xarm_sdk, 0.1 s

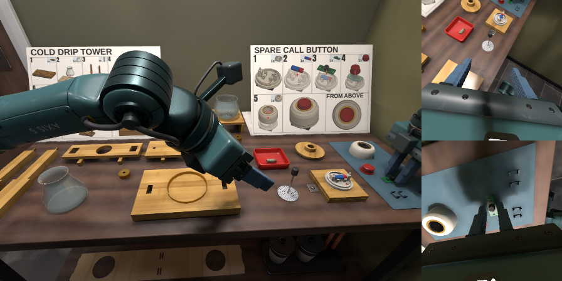R 453 -482 25, 0 0 -100, -100 0 0, 22. L 363 -80 148, 25 -66 -71, -94 -34 0, 78. Base. Camera 118 -4 364, 83 -4 -56, -4 -100 0
right.set_servo_cartesian([453.4, -481.7, 24.6, -179.9, -0.2, -89.9])
right.set_gripper_position(168)
left.set_servo_cartesian([363.4, -79.7, 147.5, -179.6, -45.1, -70.1])
left.set_gripper_position(600)
base.move(0.0, 0.0, 0.0)

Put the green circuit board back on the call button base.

right.set_servo_cartesian([453.4, -481.6, 20.6, -179.9, -0.3, -89.9])
left.set_servo_cartesian([363.4, -79.7, 147.5, -179.7, -45.1, -70.1])
base.move(-0.1, 0.0, 0.0)
